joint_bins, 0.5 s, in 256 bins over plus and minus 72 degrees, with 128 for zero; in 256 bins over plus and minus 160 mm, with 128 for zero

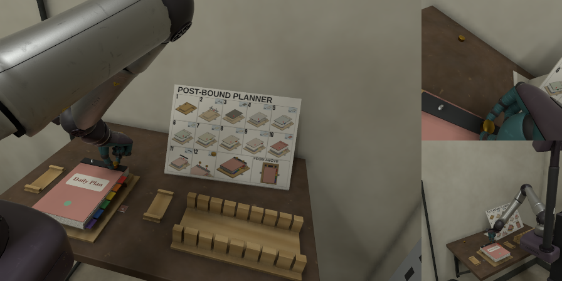R joints 28 71 45 109 45 -50 -60, 550 62 81, 0 2 -100, 98 -22 0, 8, tips 15 30 124, 16 60 126, 6 45 63, -10 42 56, -22 42 51. Torso joints 880. Base. Camera -56 -287 592, 84 9 -53, 15 -99 7

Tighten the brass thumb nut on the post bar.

111 143 141 91 184 78 176 0 128 128 128 128 128 128 128 128 128 128 128 128 128 128 128 128 128 128 128
